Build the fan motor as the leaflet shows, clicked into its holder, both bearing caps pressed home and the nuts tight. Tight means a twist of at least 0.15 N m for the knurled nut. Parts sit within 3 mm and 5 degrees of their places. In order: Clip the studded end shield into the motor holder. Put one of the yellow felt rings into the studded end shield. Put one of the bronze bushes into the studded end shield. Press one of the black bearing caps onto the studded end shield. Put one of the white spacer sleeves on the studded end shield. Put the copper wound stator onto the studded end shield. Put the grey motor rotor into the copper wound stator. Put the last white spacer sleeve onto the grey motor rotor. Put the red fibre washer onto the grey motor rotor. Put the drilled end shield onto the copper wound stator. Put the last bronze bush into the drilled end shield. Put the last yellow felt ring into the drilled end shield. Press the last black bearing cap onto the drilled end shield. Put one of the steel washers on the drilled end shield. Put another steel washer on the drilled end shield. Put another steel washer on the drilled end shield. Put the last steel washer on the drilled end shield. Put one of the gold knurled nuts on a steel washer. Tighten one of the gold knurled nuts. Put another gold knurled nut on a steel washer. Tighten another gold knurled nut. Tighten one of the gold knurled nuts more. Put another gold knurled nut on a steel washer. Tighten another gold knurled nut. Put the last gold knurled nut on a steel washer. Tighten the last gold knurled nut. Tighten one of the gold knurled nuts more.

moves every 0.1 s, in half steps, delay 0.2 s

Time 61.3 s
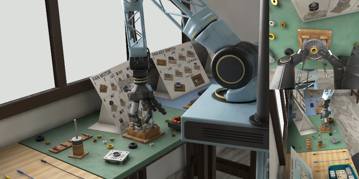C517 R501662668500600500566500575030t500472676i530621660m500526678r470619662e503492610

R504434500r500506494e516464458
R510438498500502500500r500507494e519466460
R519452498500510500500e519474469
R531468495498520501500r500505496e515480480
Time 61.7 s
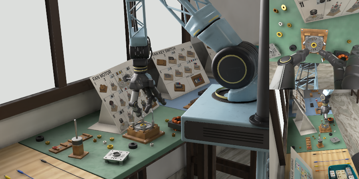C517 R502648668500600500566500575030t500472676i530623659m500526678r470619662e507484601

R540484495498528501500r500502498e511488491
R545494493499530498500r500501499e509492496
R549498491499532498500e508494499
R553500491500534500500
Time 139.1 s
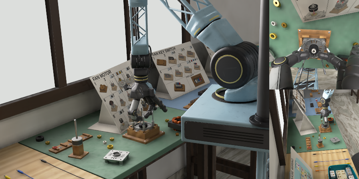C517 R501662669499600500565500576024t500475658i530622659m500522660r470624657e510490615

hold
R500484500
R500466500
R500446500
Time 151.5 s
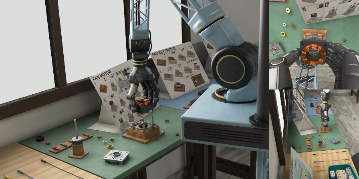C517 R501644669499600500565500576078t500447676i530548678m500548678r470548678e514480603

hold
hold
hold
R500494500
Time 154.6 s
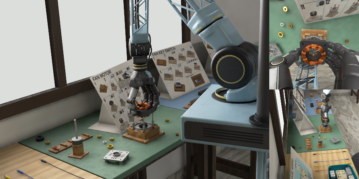C517 R501649669500600501566499576078t500447676i530548678m500548678r470548678e512483606

R502504499500498500500
R502506499
R500506500
R500504500
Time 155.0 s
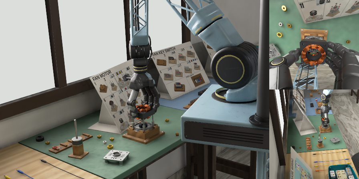C517 R501651669500600501565499576078t500447676i530548678m500548678r470548678e512484607

R500504500
R500502500
R500502500
hold
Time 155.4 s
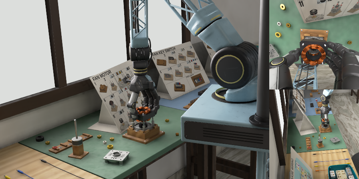C517 R501654669500600501565499576078t500447676i530548678m500548678r470548678e511486609

hold
hold
hold
R500498500
R500502500
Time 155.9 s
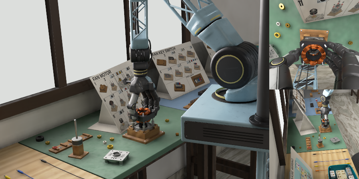C517 R501655669500600501565499576078t500447676i530548678m500548678r470548678e511486610

R500506500
R501506497
R501506497
R500504500
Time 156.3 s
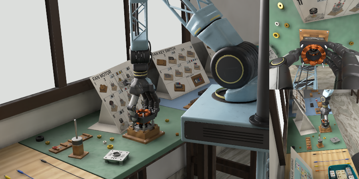C517 R501658669500600501565499576078t500447676i530548678m500548678r470548678e510487611

R500502500
R500502500
R502502499
R500500500
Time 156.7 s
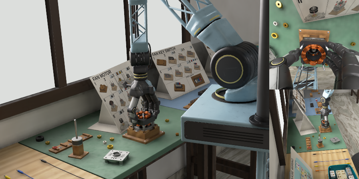C517 R501659669500600501565499576078t500447676i530548678m500548678r470548678e510489613

hold
R500500500
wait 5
R502504499t500515498i500491499m500491499r500492499
Rt500501500i500499500m500499500r500499500
R500502500t500499500i500501500m500501500r500501500
R499502498
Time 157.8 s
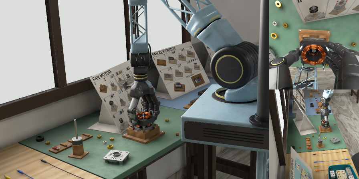C517 R501660669500600501565499576079t500446676i530548678m500548678r470548678e510489613

Ri500501500m500501500r500501500
R502500499t500499500i500501500m500501500r500501500
R502488499t500496500i500505500m500505500r500505500
R500476500t500491500i500510500m500510500r500510500
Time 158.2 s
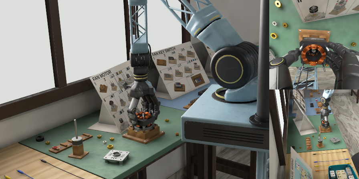C517 R501660669500600501565499576083t500444676i530550678m500550678r470550678e510489613

R500460500t500489500i500512500m500512500r500512500
R499450498t500493500i500508500m500508500r500508500
R496446495t500498500
R490446493
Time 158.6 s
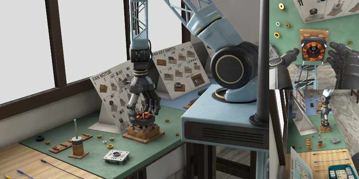C517 R501652668500600501565499576103t500435676i530562678m500561678r470561678e512484608

R483450488497500499500
R480454485
R481464487
R485474491
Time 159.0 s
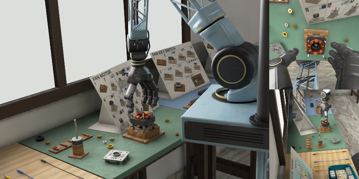C517 R498641666500600500565500576104t500435676i530562678m500562678r470562678e514479599

R493488494
hold
hold
hold
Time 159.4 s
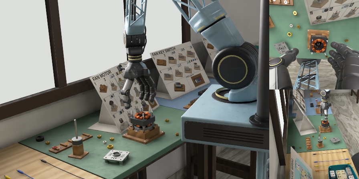C517 R496638665500600500565500576104t500435676i530562678m500562678r470562678e515477596

Rt500498500i500504500m500502500r500504500
Rt500491502i500520499m500509501r500520499
Rt500481502i500537494m500518501r500537494
Rt500478501i500549484m500523500r500549484
Rt500481499i500538482m500518499r500539482
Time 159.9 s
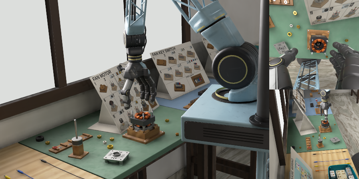C517 R496638665500600500565500576123t500426678i530583677m500572679r470583677e515477596

Rt500489498i500523485r500524485
Ri500511491r500510492
Rr500504496
hold
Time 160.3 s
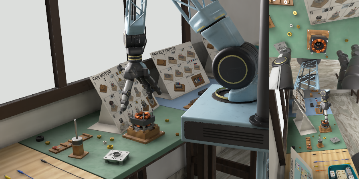C517 R496638665500600500565500576152t500409677i530622659m500590678r470623658e515477596

R495498498t500502500m500497500
R485498491t500506500m500493500
R470498483t500509500m500491500
R458496475t500510499m500490499
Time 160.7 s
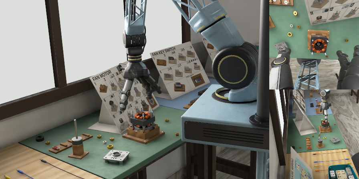C517 R495638664500600500565500576152t500411677i530625657m500586679r470624657e514477595

R452494471t500509499m500490499
R452494471t500508499m500490499
R452494471t500507500m500490500
R450494472t500506500m500490500
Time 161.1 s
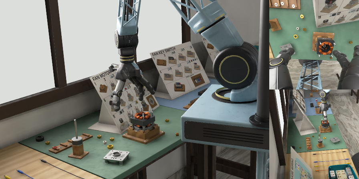C517 R485637658500600500565500576126t500423676i530625657m500572678r470624657e511478590

R449496470t500507500m500489501
R451496470t500508499m500489500
R453496469t500508499m500489500
R451494470t500508500m500489500e482506471
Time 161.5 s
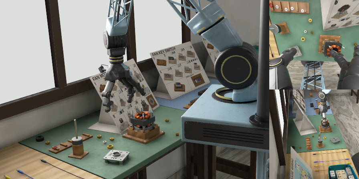C517 R474636652500600500565500576105t500431676i530625657m500559678r470624657e507478584

R450494472t500508500m500489498e480508472
R450496472t500509500m500489492
R452496471t500510500m500489488
R451494470t500510500m500490485
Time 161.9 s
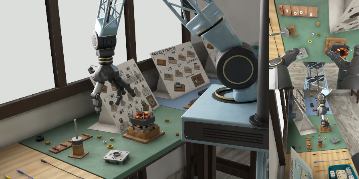C517 R464635646500600500565500576081t500440676i530625657m500545675r470624657e503480578

R452494471t500509499m500491490
R450496472t500510494m500491495
R452498471t500510489m500490498
R451498470t500511485m500494499
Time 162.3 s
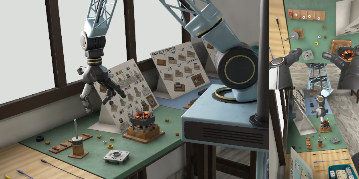C517 R452633639500600500565500576053t500454673i530625657m500530661r470624657e500482573

R451498470t500510487m500496499
R451502470t500509492m500498500
R451506470t500507497
R451510470t500506500
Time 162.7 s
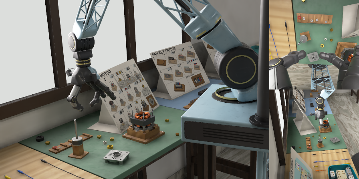C517 R442633633500600500565500576036t500466658i530625657m500525660r470624657e496484569

R459510473t500502502
R469508479t500501500i500498502m500494498r500498502
R481504487t500501500i500501500m500500501r500501500
Rt500502499i500500501m500499499r500500501
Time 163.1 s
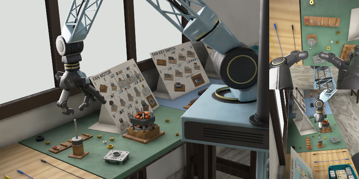C517 R433635627500600500565500576030t500470658i530624657m500523660r470624657e492488565

Rt500503500i500500499m500503501r500501500
R500500500
Ri500501499
hold
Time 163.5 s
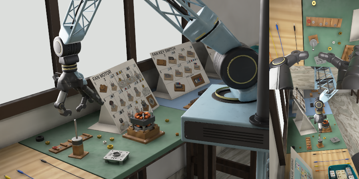C517 R432636627500600500565500576028t500473658i530624657m500524660r470624658e492488565

hold
R501508502t500503500m500497500
R500516500t500503499i500498502m500494498r500498502
R499526498502502499500t500501500i500500501m500499500r500501500
R501534497503502497500t500501499m500497499r500500501
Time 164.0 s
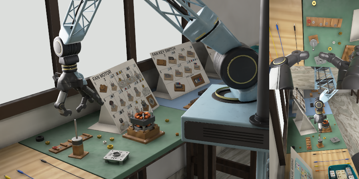C517 R432637627500600500565500576025t500474658i530625657m500523660r470625657e491489566

R501538497503500497500t500506497i500495504m500491496r500497503
R499536498504498498500t500499500i500499500m500500501r500500499
R501528497504500498500t500500501i500504497m500503502r500501499
R501520497i500503497r500502498
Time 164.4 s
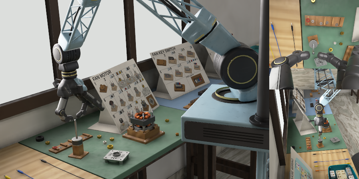C517 R432644626502600502565497576015t500478656i530620661m500516657r470623659e486494565

R500512500i500505496m500503501
hold
hold
hold
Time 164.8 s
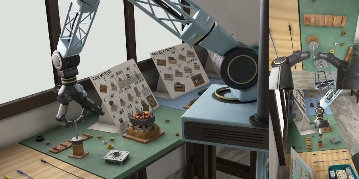C517 R432648626503600503565496575021t500476658i530623658m500521660r470624657e485496565

hold
R502500499
R504498498
hold
hold
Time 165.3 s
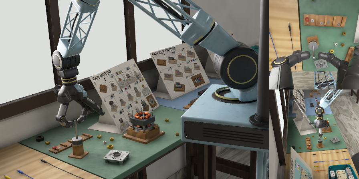C517 R432648626503600503565496575022t500476658i530625657m500522660r470624657e485495565

hold
Rt500502500m500498500
R501500502t500506500m500495500
Rm500495500
Rm500495500
Rt500503500m500495500
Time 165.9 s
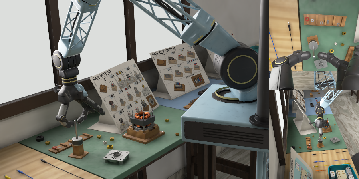C517 R433648626503600503565496575016t500480658i530625657m500519660r470624657e485495565

Rt500503500m500495500
Rt500503500m500495500
Rt500498500m500495500
Rt500499500m500499500
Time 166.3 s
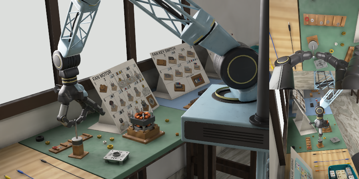C517 R433648626503600503565496576006t500483658i530625657m500513660r470624657e485495565

Rt500502499i500498502m500497498r500498502
Rt500505497i500494506m500495496r500493506
Ri500493506r500493506
Rt500505498i500492506m500494497r500492506
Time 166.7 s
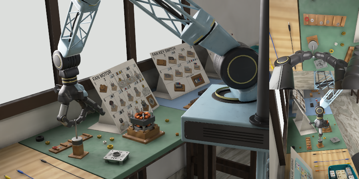C517 R433648626503600503565496575004t500484657i530621660m500511660r470620660e485495565

Ri500492506r500492506
Ri500492506r500492506
Ri500492505r500492505
Ri500492505r500492505
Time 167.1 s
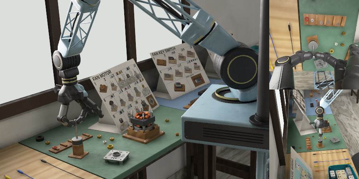C517 R433648626503600503565496575003t500484657i530613667m500511660r470612667e485495565

Ri500492505r500492505
Ri500492505r500492505
hold
hold
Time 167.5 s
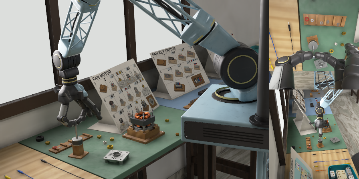C517 R433648626503600503565496576003t500484657i530603673m500511660r470602673e485495565

hold
Rt500506497i500501499m500489494r500500499
Rt500510495m500484491
Ri500500499m500484490r500499500
Rt500510494i500498501m500484490r500497501
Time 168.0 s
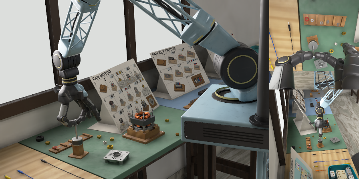C517 R433648626503600503565496575002t500485657i530600674m500510660r470599674e485495565

Ri500496502r500496502
Ri500496502
hold
hold
R500496500
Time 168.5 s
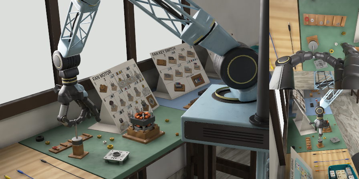C517 R433648626503600503565496575002t500485657i530596676m500510660r470595676e485495565

R500492500
R500488500
R502486499
R502482499
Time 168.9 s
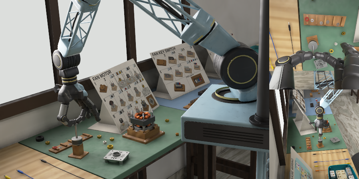C517 R433647626503600503565496575002t500485657i530596676m500510660r470595676e486495564

R500476500
R500472500
R499470498
R500468500
